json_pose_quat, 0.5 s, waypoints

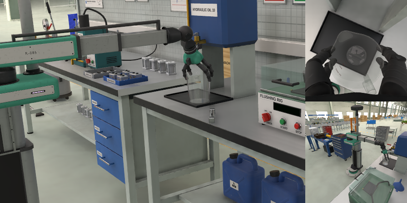R 113 933 130, -19 40 -90, 90 43 0, 101, tips 19 -59 147, 18 58 147, -18 63 148, -18 -62 147. Camera 2078 -405 610, -85 46 -24, 49 87 -7
{"arm": {"position": [0.113, 0.933, 0.130], "rotation": [0.193, -0.518, -0.824, -0.123], "gripper": 0.101, "thumb": [0.019, -0.059, 0.147], "index": [0.018, 0.058, 0.147], "middle": [-0.018, 0.063, 0.148], "ring": [-0.018, -0.062, 0.147]}}

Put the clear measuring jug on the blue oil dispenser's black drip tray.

{"arm": {"position": [0.114, 0.932, 0.130], "rotation": [0.191, -0.518, -0.825, -0.122], "gripper": 0.110, "thumb": [0.019, -0.064, 0.147], "index": [0.018, 0.063, 0.147], "middle": [-0.018, 0.068, 0.147], "ring": [-0.018, -0.067, 0.147]}}
